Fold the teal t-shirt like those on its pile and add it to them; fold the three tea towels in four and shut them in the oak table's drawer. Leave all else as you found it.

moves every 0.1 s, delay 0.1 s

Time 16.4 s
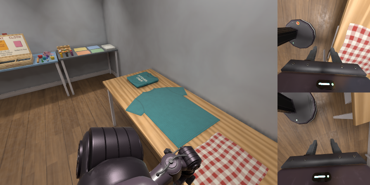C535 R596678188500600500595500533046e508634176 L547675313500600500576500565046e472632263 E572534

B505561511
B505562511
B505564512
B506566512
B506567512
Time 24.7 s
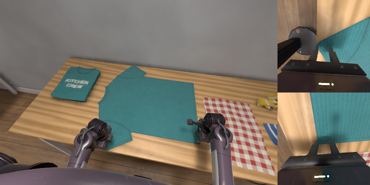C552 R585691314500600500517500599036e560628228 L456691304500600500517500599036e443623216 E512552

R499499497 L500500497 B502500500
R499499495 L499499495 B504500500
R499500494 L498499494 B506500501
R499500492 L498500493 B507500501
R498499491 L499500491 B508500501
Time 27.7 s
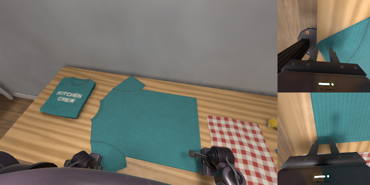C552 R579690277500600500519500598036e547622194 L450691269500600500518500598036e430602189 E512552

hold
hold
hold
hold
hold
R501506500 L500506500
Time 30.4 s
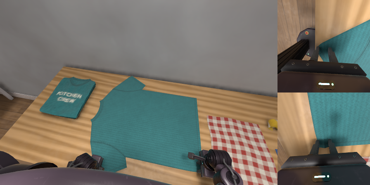C552 R580698277500600501519499598030e550623195 L450698269500600500519500598030e427604192 E512552

R500503500500500500496 L500501500500500500496
R500502500
R500502500499500500495 L501502501500500500495
R500502501 L501502502
R500503502500500500496 L501501502500500500496
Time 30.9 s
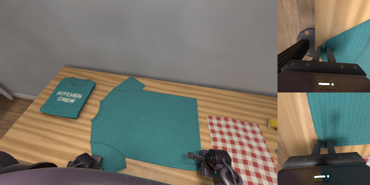C552 R580698277500600500519500598021e551623195 L450698270500600500519500598021e427604193 E512552

R500503503 L500502503
R500502502500500500495 L500502503500499500495
R501502503
R501502502499500501497 L501502502500500500497
R500503502 L501502502
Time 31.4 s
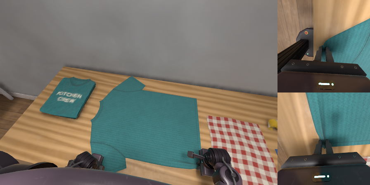C552 R581698279500600501519499598009e551624197 L450698271500600500519500598009e428605193 E512552

R500503502500500500497 L500502502500500500497
R500502502 L500502502
R500503502 L501502502
R501503503 L501502503
hold
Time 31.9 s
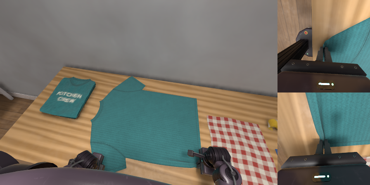C552 R581698280500600500519500598005e551624198 L450698272500600500519500598005e428606194 E512552

R500503502 L500501502
hold
R500502501
L500502501
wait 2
R500501501 L501499501
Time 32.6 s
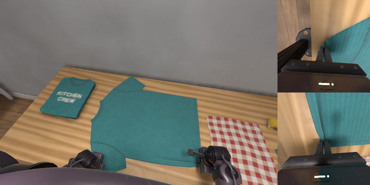C552 R581698280500600500519500598005e551624198 L450698273500600500519500598005e429607194 E512552

R500500501 L501494503
R500497503 L501487506500500501500
R501494503 L502480508
R501492504500501500500 L503475511
R501491504 L503473513
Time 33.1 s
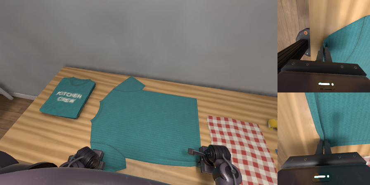C552 R581697281500600500519500598005e551624198 L451693275500600500519500598005e431607193 E512552

R501491504 L504474515
R502491506 L504475518
R502491507 L504475519
R501492507 L504476520
R500492506 L504477521e515513517
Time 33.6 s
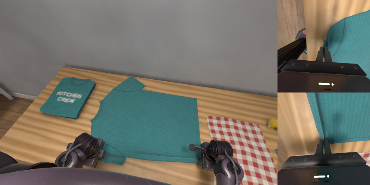C552 R582692284500600500519500598005e550625202 L453677285500600500519500598004e448613198 E512552

R501492506 L504478521e506512518
R501492507 L504478521e502513521
R501493507 L504479522e499514523
R502493508 L505480523
R502493508 L505481524
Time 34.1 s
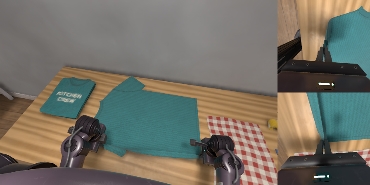C552 R582688288500600500519500598005e550626205 L455666296500600500519500598004e450619207 E512552

R502493508 L505482525
R502493508 L506481526
R502494508 L506482527
R502494509 L505486527
R502496509 L505491527
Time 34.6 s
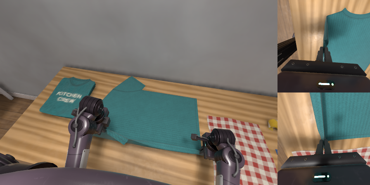C552 R583684293500600500519500598005e550627210 L458656311500600500519500598004e453626225 E512552

R501498508 L506495527
R502499508 L506501527
R502501508 L505506527501500500500
R501502508 L504509525
R501503507 L504511521
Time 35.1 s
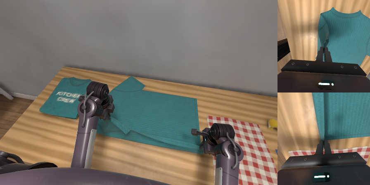C552 R584684299500600500519500598005e553628215 L461655328499600500519500598004e453628244 E512552

R501502505 L503509514
R500501502 L501505507
L500502503
R500500499
hold
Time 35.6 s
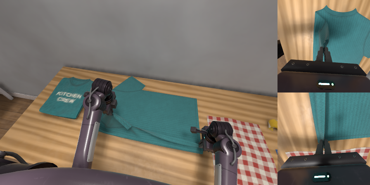C552 R585685301500600500520500598005e554628216 L462659334500600500519500598004e453628247 E512552

hold
hold
R500499499
hold
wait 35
R500500500499500500500 L501501502
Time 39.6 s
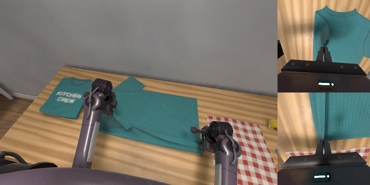C552 R585685301500600500519500598005e554628216 L462659334500600500519500598004e453628247 E512552

R500500501498500500500 L501503506499500500500
R501501504496500501500 L502507512
R501502506495499501500 L503512517498500500500
R501503507494499501500 L504516521497500500500
R501504507492500502500 L504517524498500500500
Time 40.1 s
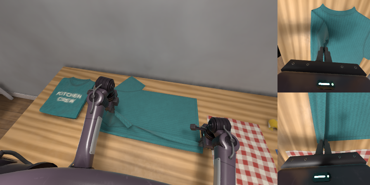C552 R585686303499600493519507598005e555629221 L463664341499600497519503598004e453628253 E512552

R501505507492500502500 L504518523498500501500
R501505507493500501500 L504520522497500501500
R501505506493500501500 L505521521497500500500
R502506506492500502500 L505521520497500500500
R502507506492500502500 L504522519498500501500
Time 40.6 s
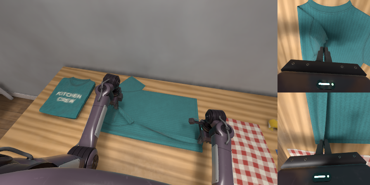C552 R586690307495597477518524595005e561627235 L466676355498599490519510598004e452623271 E512552

R501507506493500501500 L503524518498500501500
R501506505494500501500 L503525516498500500500
R501505504494500501500 L503525515499500500500
R500505503495500501500 L502524512499500500500
R500505502496500501500 L501521509
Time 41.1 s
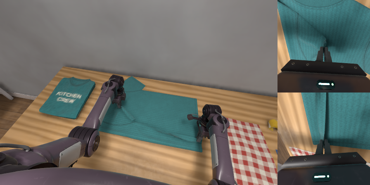C552 R587694310493593465518536592005e565625245 L467691364497599485519515597004e452615285 E512552

R500503501497500501500 L501514505500500500500
L501507502
R500500499 L500502500
R500500499500500500500
R500499499
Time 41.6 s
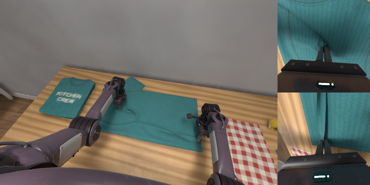C552 R587695311492592462517539591005e566623247 L468695366497599485519515597004e453612289 E512552

hold
hold
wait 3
R499499500500500500506 L500500499500500500507
R500499501500500500517 L500500500500500500517
R500499502 L501499502
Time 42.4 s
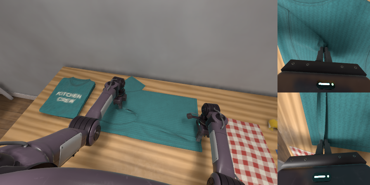C552 R587695312492592462517539590005e566623248 L468696366497599485519515597004e453611290 E512552

R500499503501500499523 L501499503501500500523
R501499504503500499500 L501499503503500499500
R501499505504500499517 L500499504505500499520
R501499506505500499500 L501498506506500499500
R501498507506500499500 L501497507506500499500
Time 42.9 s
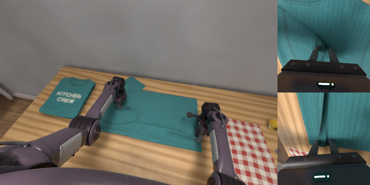C552 R587695315494594467518534593035e566623247 L469696369498600491519509598034e453612289 E512552

R502498508505500499500 L501498507505499499500
R502499508505500499500 L501498507505499499500
R502499507505500499500 L502498507505500499500
R501498507505500499500 L501498507505501499500
R501497507506500499500 L501497507505500499500
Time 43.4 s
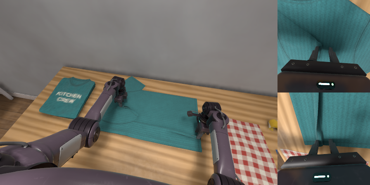C552 R588695319495597475518525595035e566624247 L470695374500600500518500598034e452612288 E512552

R501497507506500499500 L501496506505500499500
R501498507505500499500 L501496506506500499500
R501496507505500499500 L501495507506500499500
R502489508507500498500 L501488507506500498500
R502481509509500498500 L501481506507500498500
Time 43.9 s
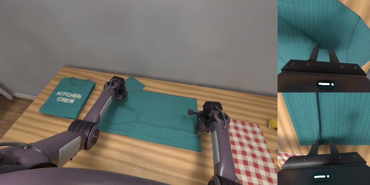C552 R589692324498599487519513597035e566624244 L470692379502599511518488598034e451615286 E512552

R502474510511500498500 L501475506509500498500
R501472510512500498500 L501473506510500498500
R501474510511500498500 L501475506509500498500
R502479509509500498500 L502479505507500499500
R501488506506500498500 L501488503504500499500
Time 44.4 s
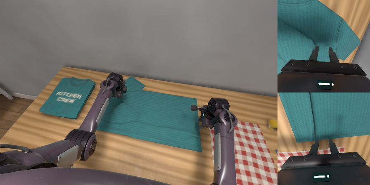C552 R590678330502600508519492598035e563626240 L471679383505596528518472594034e449619279 E512552

R500496501 L500496501
R500499499500500500500
hold
B501500500
R500499499 L500499498 B507500500
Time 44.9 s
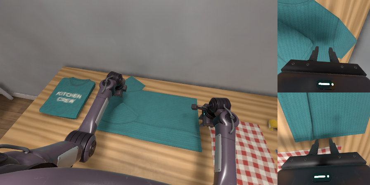C552 R590677331502600510519490598035e563626239 L471678383506596528518471594034e449619279 E512552

B518500500
B527500500
B531500499
B528500499
B519500500
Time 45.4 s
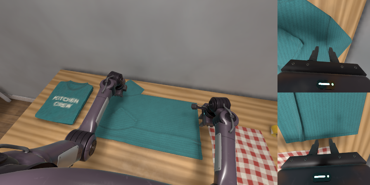C552 R590678331502600509519491598035e563626238 L471679383506596528518472594034e449619278 E512552

L499496493501500500500
hold
hold
hold
hold
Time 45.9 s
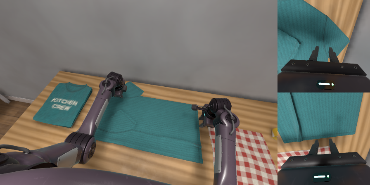C552 R591677331502599510519490598035e563627241 L471678384506595529518470594034e449620280 E512552

hold
hold
hold
hold
L499498498
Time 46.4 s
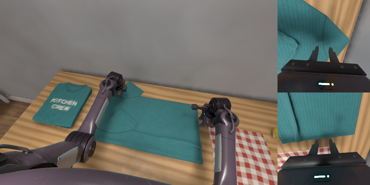C552 R590677331502600510519490598035e563626239 L471678383506596529518471594034e449619278 E512552

L500499499
R500499501
Re500504504 L500499500e501503503
Re499509504 Le501508503
Re499511504 Le502511502
